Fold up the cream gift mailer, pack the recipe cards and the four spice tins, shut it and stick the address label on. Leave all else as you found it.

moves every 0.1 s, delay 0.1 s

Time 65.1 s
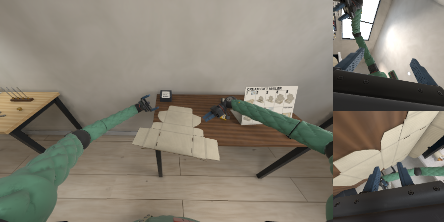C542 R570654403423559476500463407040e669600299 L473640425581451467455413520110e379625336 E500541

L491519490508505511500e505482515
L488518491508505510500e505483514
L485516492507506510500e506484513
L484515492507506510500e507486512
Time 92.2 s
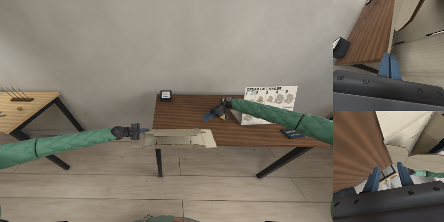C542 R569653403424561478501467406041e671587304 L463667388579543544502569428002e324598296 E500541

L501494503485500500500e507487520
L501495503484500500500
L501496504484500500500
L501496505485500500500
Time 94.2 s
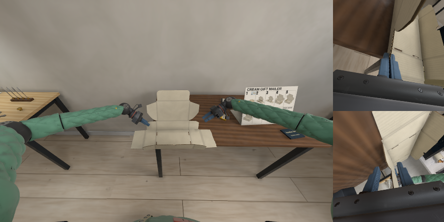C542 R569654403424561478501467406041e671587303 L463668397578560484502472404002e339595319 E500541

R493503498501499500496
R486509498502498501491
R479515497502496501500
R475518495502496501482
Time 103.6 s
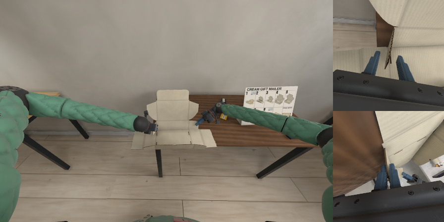C542 R554665400424561476507470405007e665594309 L473662381517583553597495477040e349566337 E500541

L497489493
L494479485500501500500
L490473477501505501500e487483489
L489475472501510503500e487480488
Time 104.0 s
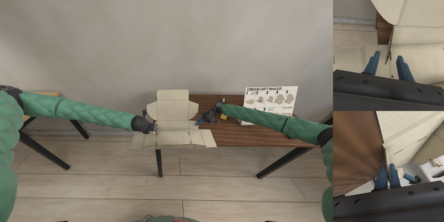C542 R554665400424561476507470405007e665594309 L470655375518583553596496473040e345562333 E500541

L490485472501513505500e489483490
L493495476502515505500e492489492
L494499478502517506500e493491493
L494500479501517506500e491498491
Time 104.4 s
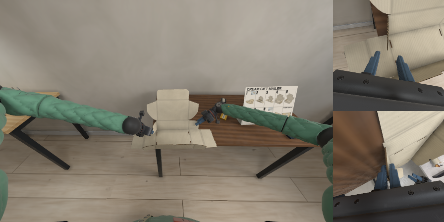C542 R554665401424561476507470405007e665594310 L467651366523583551588504453040e340556329 E500541

L493501479501516505500e488505488
L493501479502516505500e489504488
L493500480502516505500e490503488
L493501480502516505500e490506487
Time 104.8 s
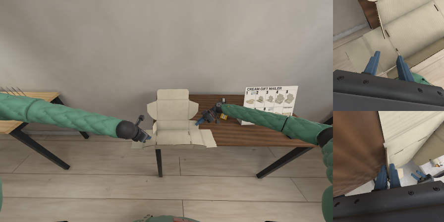C542 R554664401424561476507470405007e665594310 L464651358528584547574512433040e334557322 E500541

L493502479501516506500e488510486
L493501480501516506500e489507487
L493501480502517505500e491501488
L494502479502517505503e493501490
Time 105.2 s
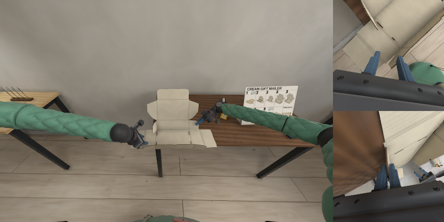C542 R554664401424561476507470405007e665594310 L461652351532585541554520418040e329560316 E500541

L495503479502517506500e495499494
L496508481502516506489e498504497
L502519490501513504500
L508530497500509503482e513521515
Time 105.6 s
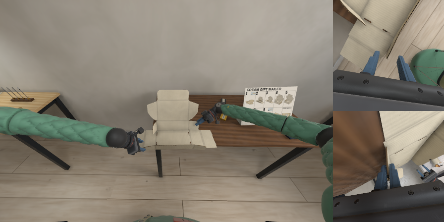C542 R554664401424561476507470405007e665594310 L461656345534587536532525409033e328562314 E500541

L510527503500505502500e515521517
L508520504e512516513
L505509503e507508508
L501502500e504501505
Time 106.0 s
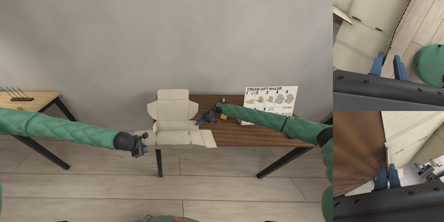C542 R554665401424561476507470405007e665594309 L464666346534588534527526407025e332570318 E500541

L499500498
hold
hold
hold
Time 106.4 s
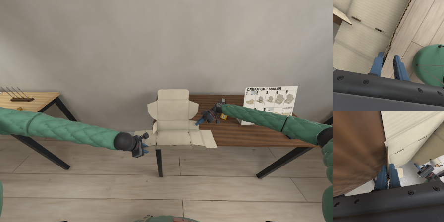C542 R554664401424561476507470405007e665594310 L464665346534587535528526407025e332569319 E500541

R499499499500500500493 L500499499500500500484
hold
hold
R500498499
L499499499
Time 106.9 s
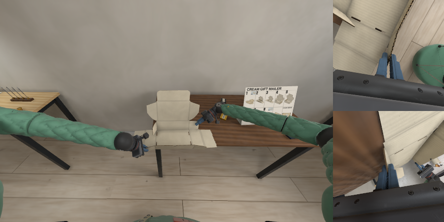C542 R554664401424561475507470405002e665594310 L464665346534587535528526407008e332569319 E500541

hold
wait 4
R500499500
hold
hold
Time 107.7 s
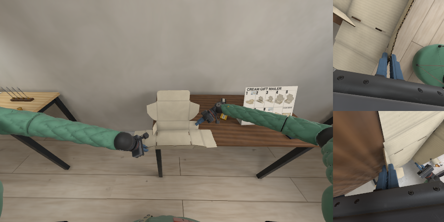C542 R554664401424560475507470405002e665594310 L464665347534587535528526407008e332569319 E500541

R500499499
hold
R500499499501501500500
R500498497501504499500
R500497495500509497500
R500497493500513496500
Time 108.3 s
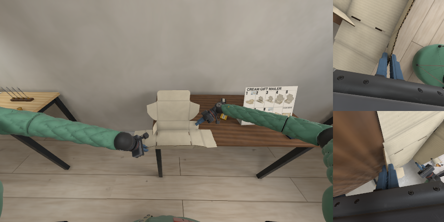C542 R555664400424562479502470405002e667593307 L464665346534587534528526407008e332569319 E500541

R500497492501516495500
R499497492500517494500
R498497492500517494500
R497497492500517494500
